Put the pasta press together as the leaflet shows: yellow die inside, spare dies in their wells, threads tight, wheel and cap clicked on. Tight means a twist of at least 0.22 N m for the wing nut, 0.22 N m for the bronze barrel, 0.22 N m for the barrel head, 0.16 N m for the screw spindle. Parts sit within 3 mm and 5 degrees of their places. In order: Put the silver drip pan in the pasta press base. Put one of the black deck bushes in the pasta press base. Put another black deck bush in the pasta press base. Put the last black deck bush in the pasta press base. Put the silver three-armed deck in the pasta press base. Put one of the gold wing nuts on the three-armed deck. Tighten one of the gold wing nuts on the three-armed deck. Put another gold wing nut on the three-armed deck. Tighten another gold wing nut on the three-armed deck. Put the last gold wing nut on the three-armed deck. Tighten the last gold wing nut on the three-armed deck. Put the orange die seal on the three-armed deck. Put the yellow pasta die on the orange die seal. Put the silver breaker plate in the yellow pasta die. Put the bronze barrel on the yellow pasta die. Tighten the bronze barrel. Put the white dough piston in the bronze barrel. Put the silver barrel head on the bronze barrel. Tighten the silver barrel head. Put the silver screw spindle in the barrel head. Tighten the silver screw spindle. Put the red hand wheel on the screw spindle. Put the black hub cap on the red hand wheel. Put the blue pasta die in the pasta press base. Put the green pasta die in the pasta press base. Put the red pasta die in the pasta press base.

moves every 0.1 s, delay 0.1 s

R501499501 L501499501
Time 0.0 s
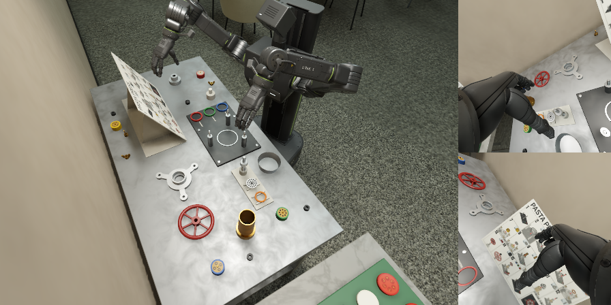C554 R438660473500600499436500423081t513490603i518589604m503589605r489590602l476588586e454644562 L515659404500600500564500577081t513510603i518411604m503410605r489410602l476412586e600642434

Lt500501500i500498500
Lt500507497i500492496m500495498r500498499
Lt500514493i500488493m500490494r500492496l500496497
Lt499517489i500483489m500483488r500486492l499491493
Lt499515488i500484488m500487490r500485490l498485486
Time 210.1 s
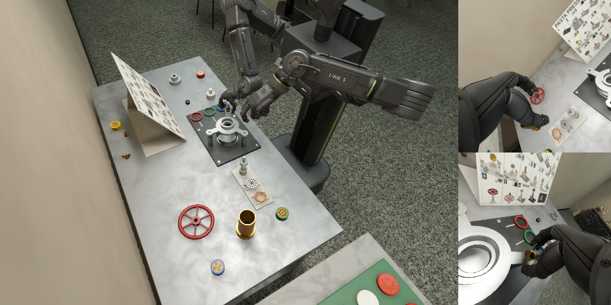C554 R498703460499600500419499559044t513511604i521567606m505567605r492533551l482533547e507608499 L521647394500600500595500532050t513492605i520429605m505429605r492466556l482467551e613613375

Rr500500502
hold
Rr500500502l500500501
hold
R500499501500496499500
R500499501500487499500
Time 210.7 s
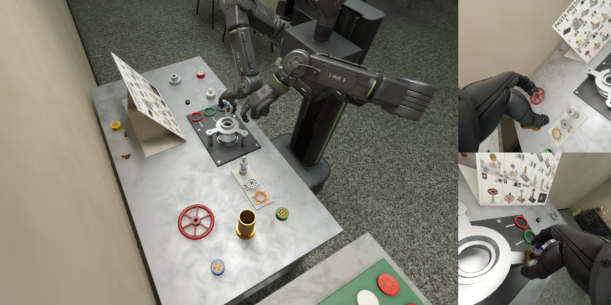C554 R498703460499600500419499559047t513510604i520569606m505569605r492534555l482533550e507608499 L521647394500600500595500532050t513492605i520429605m505429605r492466556l482467551e613613375

R500499501500475499500
R500500501500460500500
R501500501500448500500e486498531
R501499501500440500500e481501542
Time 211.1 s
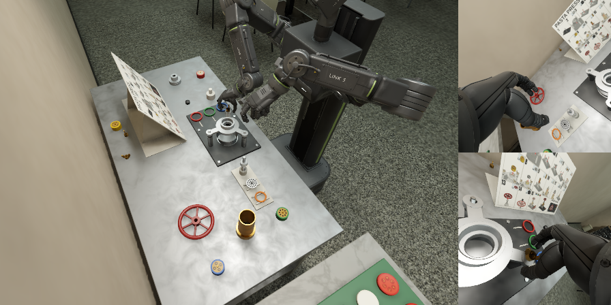C554 R498703460500600500406500534047t513510604i520569606m505569605r492534555l482533550e506607502 L521647394500600500595500532050t513492605i520429605m505429605r492466556l482467551e613613375

R502499502500437500500e470512555
R502500502499436500500e462527569
R502500502499436500500e458544580
R501500502499436500500e462554585
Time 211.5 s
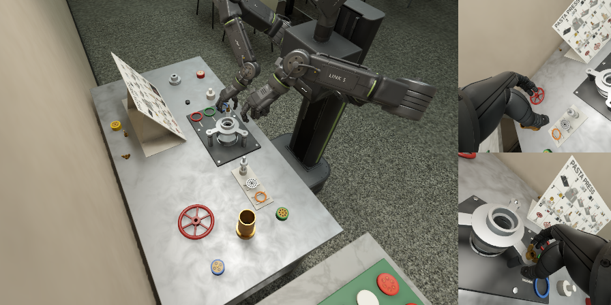C554 R499703460501600500406501467047t513510604i520569606m505569605r492534555l482533550e498609518 L521647394500600500595500532050t513492605i520429605m505429605r492466556l482467551e613613375

R500499502499437500500e471558583
R499499502499437500500e482555573
R499499502499437500500e491544558
R498499501498438500500e497533541
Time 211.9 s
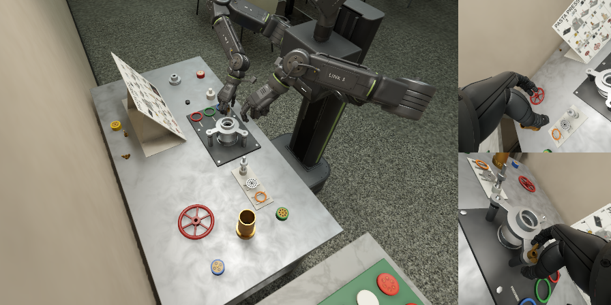C554 R499703461501600502456502410047t513510604i520569606m505569605r492534555l482533550e488629547 L521647394500600500595500532050t513492605i520429605m505429605r492466556l482467551e613613375

R498499500498440500500e498524524
R498499499498441499500e495529513
R499499499498441499500
R500499499498439498500i501499499
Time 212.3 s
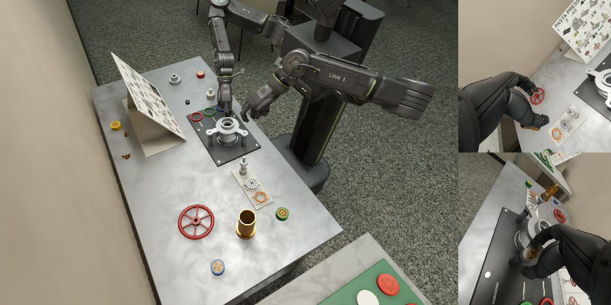C554 R498703461499600502512502401047t513510604i519569606m505569605r492534555l482533550e487634553 L521647394500600500595500532050t513492605i520429605m505429605r492466556l482467551e613613375

R501499500498437498500
R502499499498436498500e489527468
R502498499499437498500e490516459
R502498499499445498500e493508459
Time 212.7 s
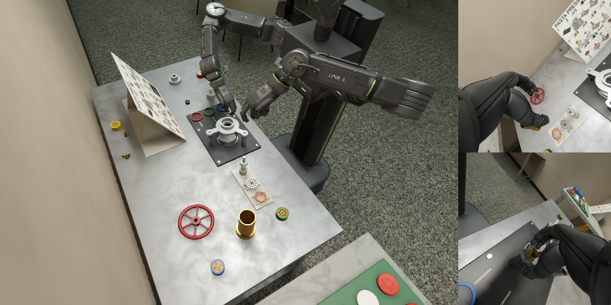C554 R498703461499600501572501430046t513510604i520568605m505569605r492534555l482533550e484645549 L520647394500600500595500532050t513492605i520429605m505429605r492466556l482467551e613613375

R502498500500456498500i500501501e495504464
R502499500500472499500
hold
hold
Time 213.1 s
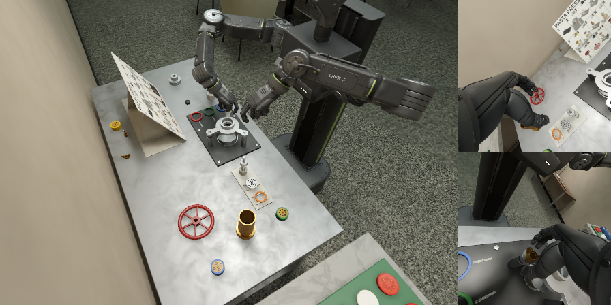C554 R498703461501600500595500469047t513510604i520569606m505569605r492534555l482533550e482647538 L521647394500600500595500532050t513492605i520429605m505429605r492466556l482467551e613613375

Rt500503500i499497500m500497500
Rt500505500i499495500m500495500
R500499501500500500500t500505500m500495500
Rt500504500i500495500m500495500
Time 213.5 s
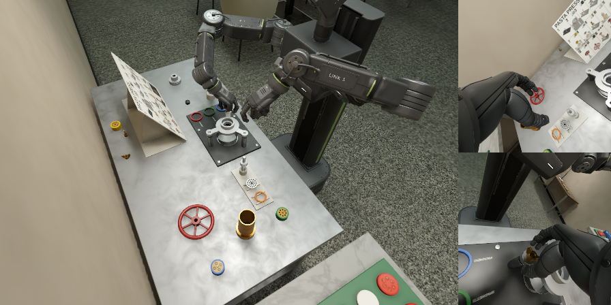C554 R498703461500600500596500472040t513513604i520566606m505565605r492534555l482533550e482647537 L521647394500600500595500532050t513492605i520429605m505429605r492466556l482467551e613613375

Rt500504500i500494500m500495500
Rt500504500i500494500m500495500
Rt500504500i500494500m500495500
Rt500504500i500494500m500495500
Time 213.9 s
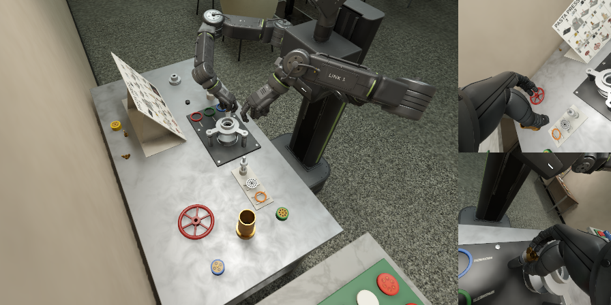C554 R498703461501600500596500472029t513518605i520559606m505559605r492534555l482533550e482647537 L521647394500600500595500532050t513492605i520429605m505429605r492466556l482467551e613613375

Rt500504500i500494500m500495500
Rt500504500i500493500m500495500
Rt500505500i500493500m500495500
Rt500505500i500493500m500495500
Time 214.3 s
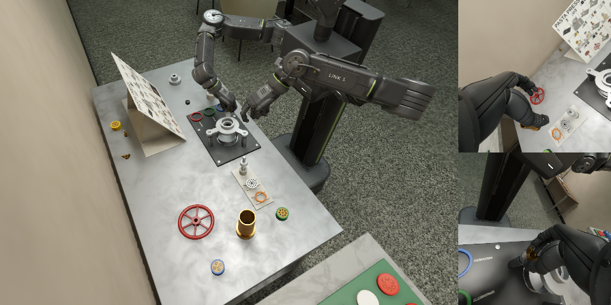C554 R498703461501600500596500472017t513523605i520551606m505553605r492534555l482533550e482647537 L521647394500600500595500532050t513492605i520429605m505429605r492466556l482467551e613613375

Rt500505500i500498499m500499500
Rt500505500
Rt500504498i499494498m500497498
Rt501511496i498490497m500492497r500500498l500500498
Rt501518493i498486495m499489495l501500498
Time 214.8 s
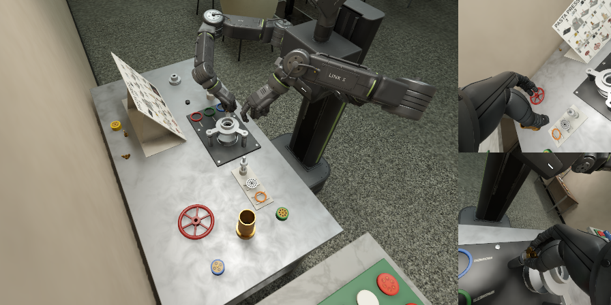C554 R498703461501600501596500472012t513526604i520549606m505552605r492534555l482533550e482647537 L521647394500600500595500532050t513492605i520429605m505429605r492466556l482467551e613613375

Rt501519493m499489495r500500497
Rt501519493l501500498
Ri497489496r500500498
Rr500500498l500500498
Rr500500498l500500498
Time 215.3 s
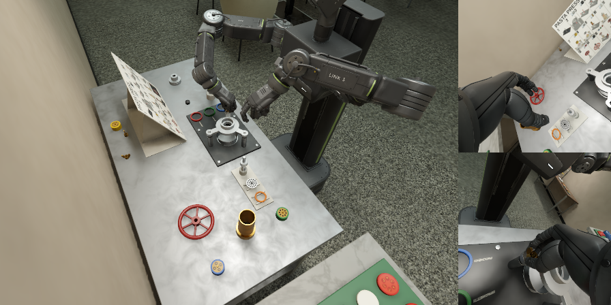C554 R498703461501600501596500472009t513527604i521546605m505551605r492534552l483533547e482647537 L521647394500600500595500532050t513492605i520429605m505429605r492466556l482467551e613613375

hold
Rr500500498l500500498
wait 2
R500500500500504500500r500501499l500501499
R500500500500508500500
R500500500500515500500
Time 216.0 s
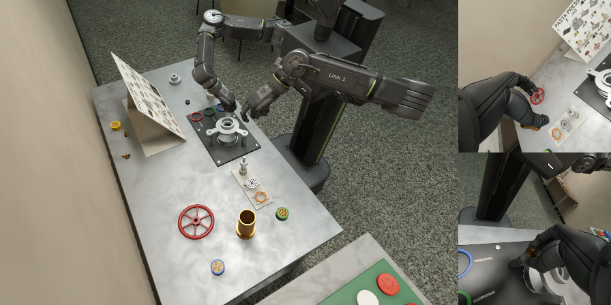C554 R498703461501600501596500471009t513528604i521546605m505551605r492534549l482533544e482647537 L521647394500600500595500532050t513492605i520429605m505429605r492466556l482467551e613613375

R500500500500520500500
R500500500500523500500r500501499l500501499
R500499500500525500500e503494518
R500499500500525500500e504491518
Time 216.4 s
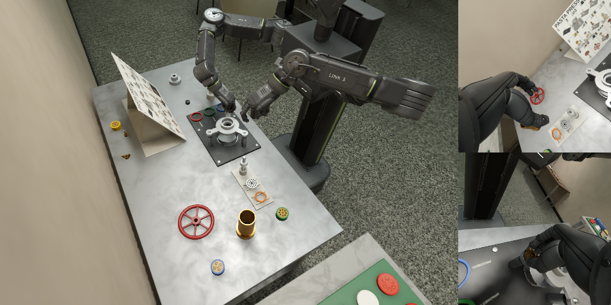C554 R498703461501600501589500454008t512528604i522546605m505551605r492535548l482534543e482647541 L521647394500600500595500532050t513492605i520429605m505429605r492466556l482467551e613613375

R500499500500526501500
R499500500500526500500t504518493m500489495r499501499
R499500500499526500500
R499500500499526500500
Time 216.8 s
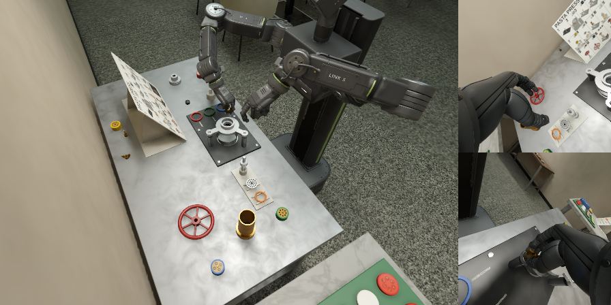C554 R498703461501600501571500429008t511528604i522546605m505551605r491536547l482535543e484644548 L521647394500600500595500532050t513492605i520429605m505429605r492466556l482467551e613614375

R499500500499526500500t505518493i496489495
R499500500500526501500
R499500500500526501500e505483508
R499500501500526500500e505480505
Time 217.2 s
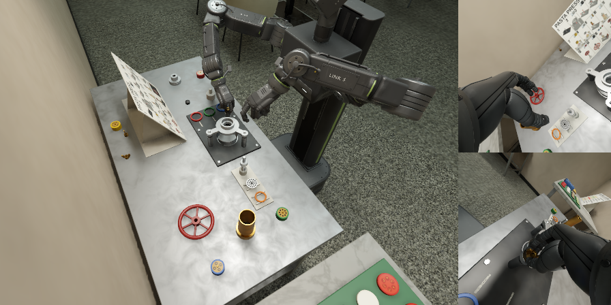C554 R498703461501600500548500412008t513528604i522546605m506551605r491536547l482535543e486641551 L521647394500600500595500532050t513492605i520429605m505429605r492466556l482467551e613614375

R499500501500526500500e505480504
R498500501500526500500e505485504
R499500501500526500500e504491503
R499500501500525500500i495487494e503493502
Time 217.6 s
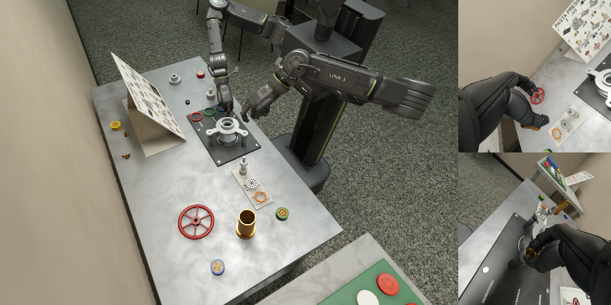C554 R498703461501600501522500403008t513528604i522547606m506551605r491536547l482535543e487635553 L521647394500600500595500532050t513492605i520429605m505429605r492466556l482467551e613613375

R499500501500526500500
R498500501500526501500
R498500501500526501500
R498500502500526501500
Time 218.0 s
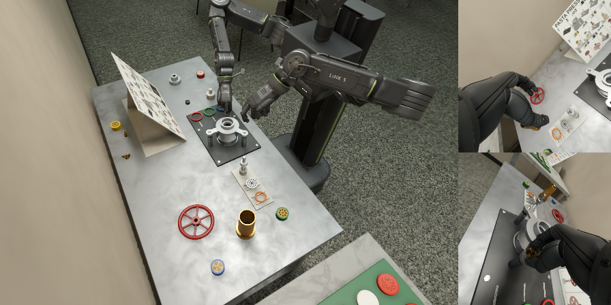C554 R499703460501600501495501400009t514528604i521548606m506551605r491536547l482535543e488634553 L521647394500600500595500532050t513492605i520429605m505429605r492466556l482467551e613613375

R498500502500526500500
R498500502500526500500
R499500502500526500500
R498500502499526501500
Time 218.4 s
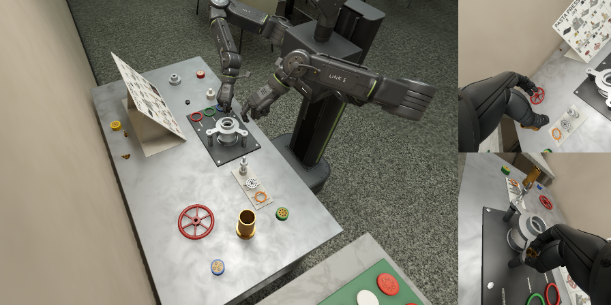C554 R498703460501600500468501405009t515528604i521548606m506551605r491536547l482535543e487635551 L521647393500600500595500532050t513492605i520429605m505429605r492466556l482467551e613613375

R498500502499526501500e496500485
R498501502500526501500e496499483
R498501502500526501500e496498480
R498501503500526501500t500518493m499491496e497498479
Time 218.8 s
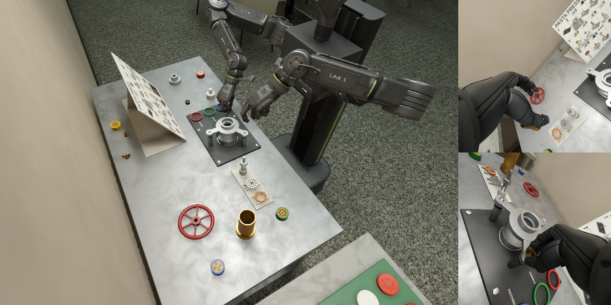C554 R498703460501600500446500416009t515528604i520548606m506550605r491536547l482535543e486635548 L521647394500600500595500532050t513492605i520429605m505429605r492466556l482467551e613613375

R499500503500526500500e499493476
R499500503500526500500e500491474
R499500504501526500500e502486472
R499501504501527500500e504482469
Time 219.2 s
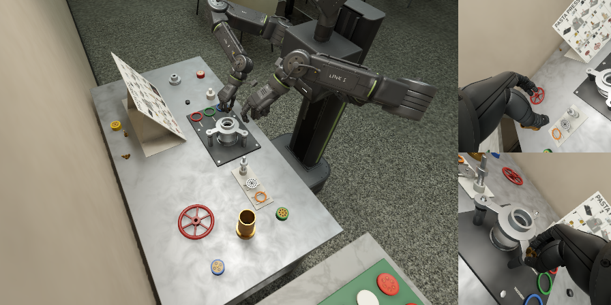C554 R498703460501600499425500434009t515528604i520548606m505549604r491536547l482535543e485634541 L521647393500600500595500532050t513492605i520429605m505429605r492466556l482467551e613613375

R499501504501527501500e506479467
R499500504501526501500t499518493i497487495e509477467
R499500504501526501500t500517494m500493497e511477467
R499500504500526500500e512477468
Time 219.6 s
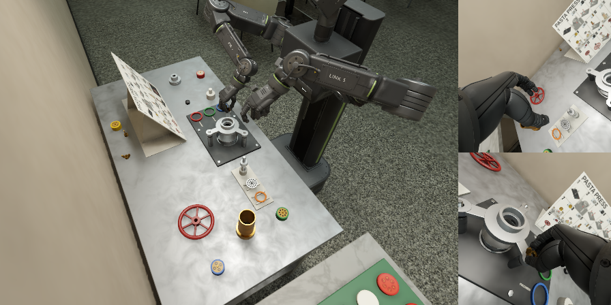C554 R498703460501600499409500457005t515530603i520546605m505548604r491536547l482535543e486628531 L521647393500600500595500532050t513492605i520429605m505429605r492466556l482467551e613613375

R499500504500526500500e514477468
R499500504500526500500e515478468
R499500504501526501500e517480468
R499500504501527501500e518481470
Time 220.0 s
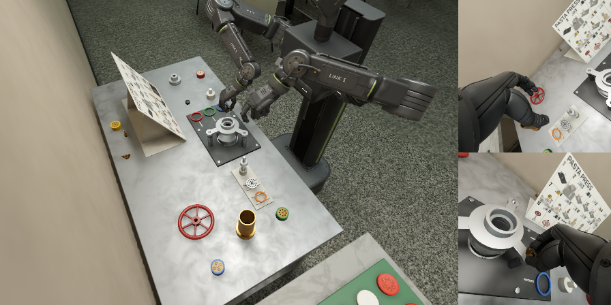C554 R498703460501600499401500484005t514530604i520545605m505548604r491536547l482535543e490620521 L521647393500600500595500532050t513492605i520429605m505429605r492466556l482467551e613613375

R499500504501527501500e519482471
R499500504501526500500e519483472
R500500504501526500500t502518492i498490496e519484473
R500500504500526500500e520485474
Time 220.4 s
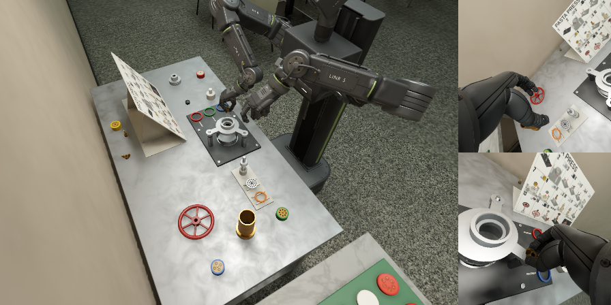C554 R498703460500600499401500512005t514529604i520545605m505547604r491536547l482535543e496615512 L521647393500600500595500532050t513492605i520429605m505429605r492466556l482467551e613613375

R500500504500526500500e521487475
R500500504500526501500e521488476
R500500504501526501500e519491478
R500501504501522500500e514495482
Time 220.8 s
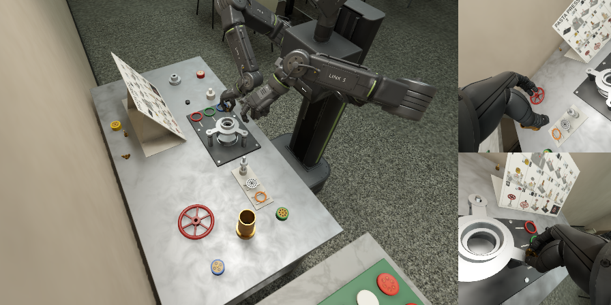C554 R498703460500600499408500539004t514529604i521544605m505547604r491536547l482535543e502610505 L521647393500600500595500532050t513492605i520429605m505429605r492466556l482467551e613613375

R501501504501518500500
R501501504500511500500
hold
R501501504500503500500t503519493
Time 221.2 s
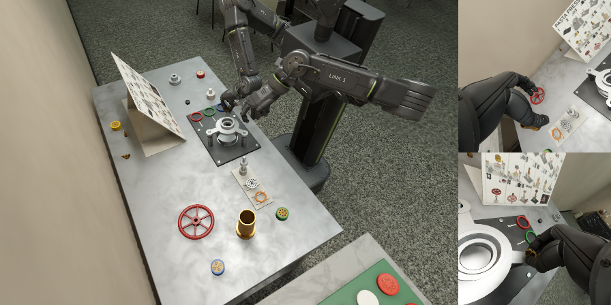C554 R498703460500600500418500557004t514529603i521544605m505547604r491536547l482535543e506608500 L521647393500600500595500532050t513492605i520429605m505429605r492466556l482467551e613613375

hold
hold
hold
R500499502500500500500
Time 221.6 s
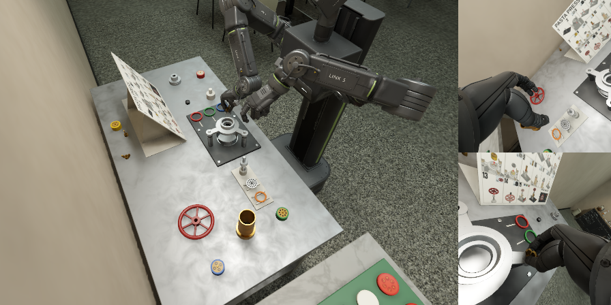C554 R498703460500600499419500559004t514529604i521544605m505547604r491536547l482535543e506608500 L521647393500600500595500532050t513492605i520429605m505429605r492466556l482467551e613613375

hold
Rt504519492
R500500502
hold
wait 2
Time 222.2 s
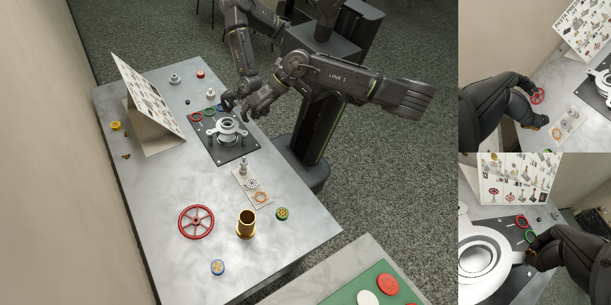C554 R498703460500600499419500559005t515528604i521545605m505547604r491536547l482535543e506609500 L521647394500600500595500532050t513492605i520429605m505429605r492466556l482467551e613613375

hold
Rt503513495i498493497m500495497
Rt501504499i499498499m500498499
Rt500499500i500501500m500501500
R500499501t500499500i500502500m500502500
Rt500499500i500502500m500502500
R501500501t500498500i500503500m500503500
Rt500494500i500509500m500506500r500500501l500500501
Rt499488500i500517500m500512501r500499504l500499503
Rt499484501i500520500m500516501r501497504l500498505
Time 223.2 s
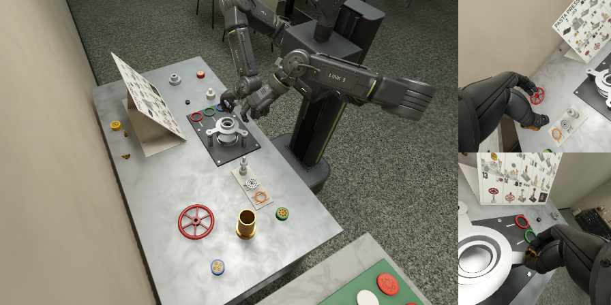C554 R498703460500600499419500559016t514524604i521551605m505553604r491536547l482535543e506609500 L521647394500600500595500532050t513492605i520429605m505429605r492466556l482467551e613613375

Rt499488500i499517499m500514500r501498506l501498505
Ri499508500m500508500r500499505l500499504
Ri499502501r500500504l500500503
Ri500499501
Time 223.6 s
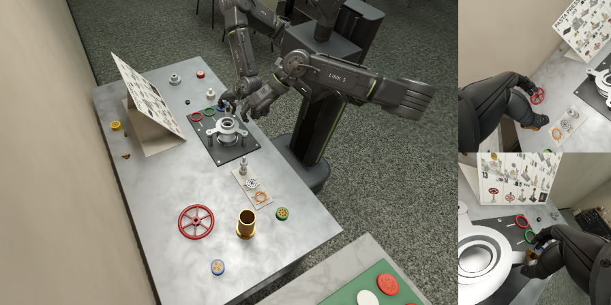C554 R498703460500600499419500559047t513510604i520570605m505568605r492534554l482533549e506609500 L521647394500600500595500532050t513492605i520429605m505429605r492466556l482467551e613613375

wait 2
R500499503
R500498504500498500500
R500498504500490500500
R500499503500479500500
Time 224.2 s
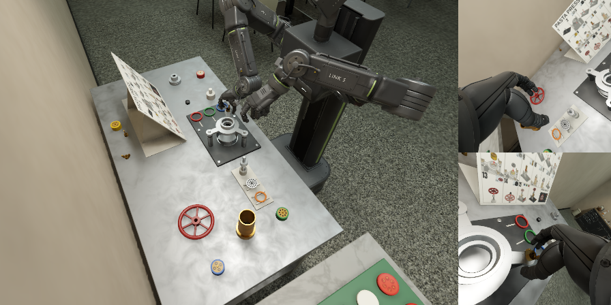C554 R498703460500600499419500559047t513510604i520569606m505568605r492534555l482533550e506608500 L521647394500600500595500532050t513492605i520429605m505429605r492466556l482467551e613613375

R501500502500464500500
R501500502500452500500e489497528
R501500501500444500500e483501538
R501499501500441500500e478505546
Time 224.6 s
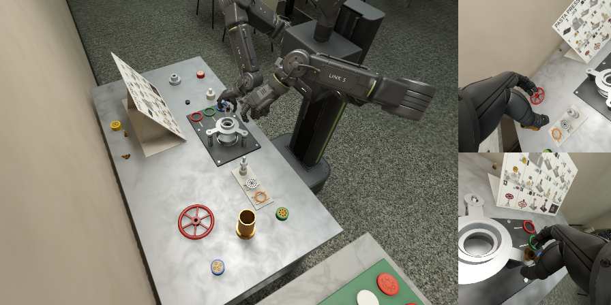C554 R498703461500600500403500523047t513510604i520569606m505568605r492534555l482533550e503607508 L521647394500600500595500532050t513492605i520429605m505429605r492466556l482467551e613613375

R501500501500440500500e469518558
R501500501499439500500e462534570
R501500501499439499500e460549580
R500499502499440500500e467557582
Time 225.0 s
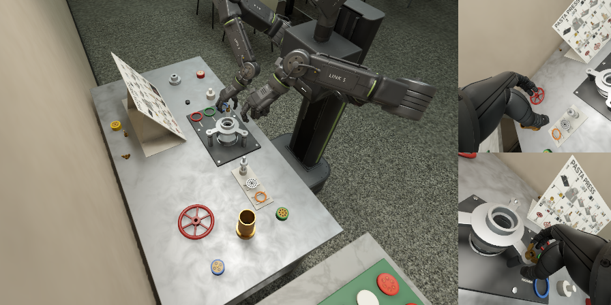C554 R498703461501600501406501467047t513510604i520569606m505568605r492534555l482533550e496611521 L521647394500600500595500532050t513492605i520429605m505429605r492466556l482467551e613613375

R499499502499440500500e477558577
R499499503498440500500e488549566
R499500502498439500500e495537550
R499500502498439499500e498528534
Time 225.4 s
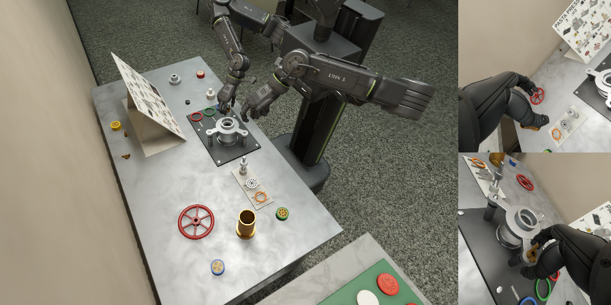C554 R499703461501600502446502416047t513510604i520569606m505568605r492534555l482533550e488627545 L521647394500600500595500532050t513492605i520429605m505429605r492466556l482467551e613613375

R499500500498440499500e497527520
R498499499498440499500e494533509
R499499498498440499500
R500499499498439498500i500499500m501501500
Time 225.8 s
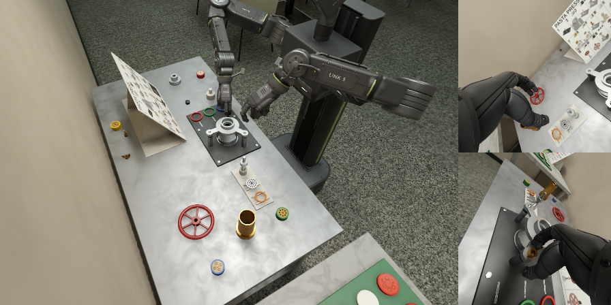C554 R498703461500600502509502400047t513510604i520569606m505568605r492534555l482533550e487636554 L521647394500600500595500532050t513492605i520429605m505429605r492466556l482467551e613613375

R502499499498439498500
R503499499499441497500e489523467
R502499499499449498500e492514466
R502499500500460498500e494506469
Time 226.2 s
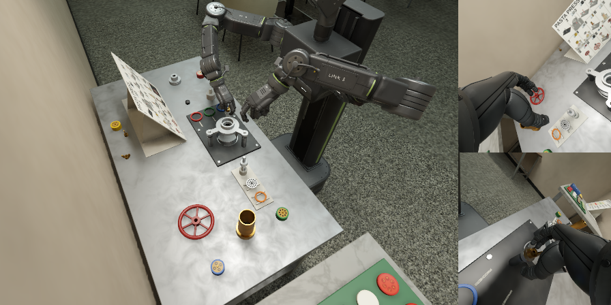C554 R498703461500600501573501432047t513510604i520568606m506569605r492534555l482533550e483647546 L520647394500600500595500532050t513492605i520429605m505429605r492466556l482467551e613613375

R502499500500475499500e497501479
R502498500500487499500
hold
Rt500504500i500497500m499497500
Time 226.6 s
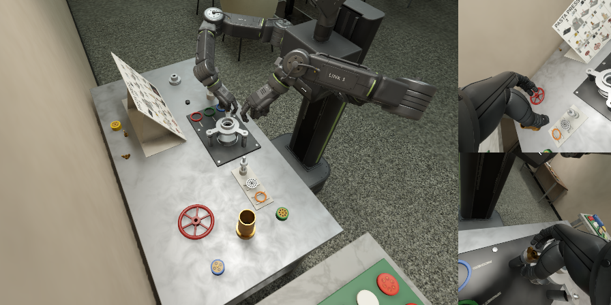C554 R498703461501600501589500455047t513510604i520568606m506569605r492534555l482533550e482647541 L521647394500600500595500532050t513492605i520429605m505429605r492466556l482467551e613613375

Rt500506500i500495500m499495500
Ri500495500
Rt499504500i500494500m500495500
Rt499504500i500494500m500495500
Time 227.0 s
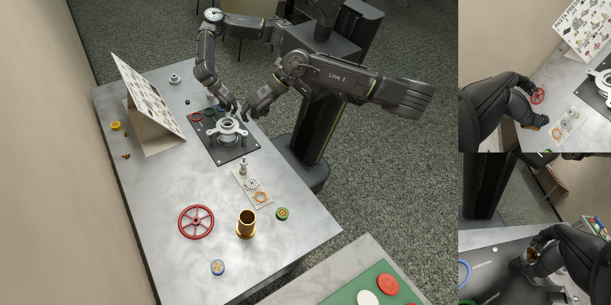C554 R498703461501600501590499456038t513514604i520564606m505565605r492534555l482533550e482647541 L521647394500600500595500532050t513492605i520429605m505429605r492466556l482467551e613613375

Ri500494500m500495500
Rt500504500i500494500m500495500
Rt500504500i500494500m500495500
Rt500504500i500494500m500495500
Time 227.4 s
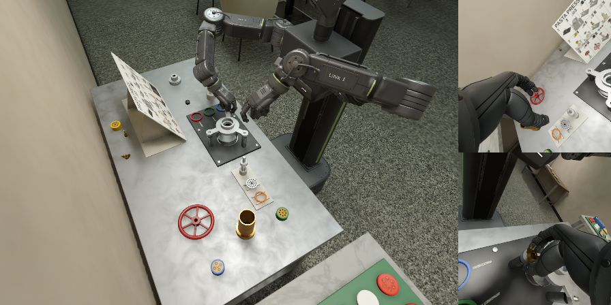C554 R498703461501600501590499456028t512518604i520557606m505559605r492534555l482533550e482647541 L521647394500600500595500532050t513492605i520429605m505429605r492466556l482467551e613613375

Rt500504500i500494500m500495500
Rt500504500i500494500m500495500
Rt500504500i500494500m500495500
R500500501t500504500i500499499m501500500
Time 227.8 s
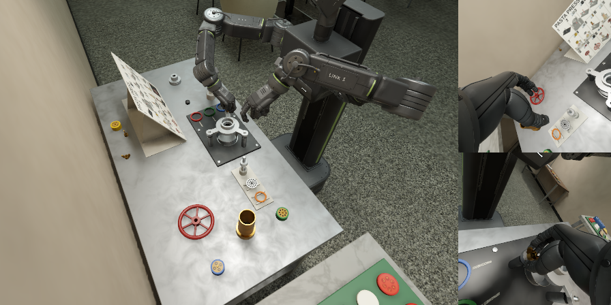C554 R498703461501600501590499456017t513522604i520551606m505554606r492534555l482533550e482647541 L521647394500600500595500532050t513492605i520429605m505429605r492466556l482467551e613613375

Rt500504500m500501499
Rt500504500
Rt500504500
Rt500501500
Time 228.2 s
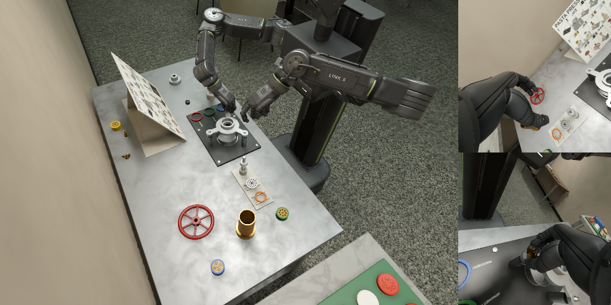C554 R498703461501600501590499456014t513527604i521551605m505554605r492534555l482533550e482647541 L521647394500600500595500532050t513492605i520429605m505429605r492466556l482467551e613613375

Rt501506498i499495499m500496499l500500499
Rt501513495i498492497m500493497r500500498l500500498
Rt502517494i498490497m500491497
Rr500500497l501500498
Rt501515494l501501498
Rr500500498
Rr500500498l500500498
Rr500500498l500500498
R501499501500502500500
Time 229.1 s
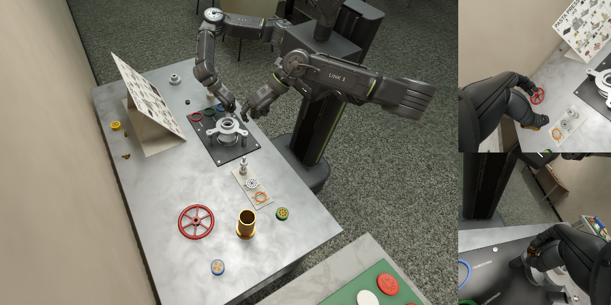C554 R498703461501600501590499456010t513529604i520549605m505553605r492534551l483534546e482647541 L521647394500600500595500532050t513492605i520429605m505429605r492466556l482467551e613613375

R501499500500506500500r500500498l500500498
R500499500500512500500
R500499500500518501500
R500499501500523501500
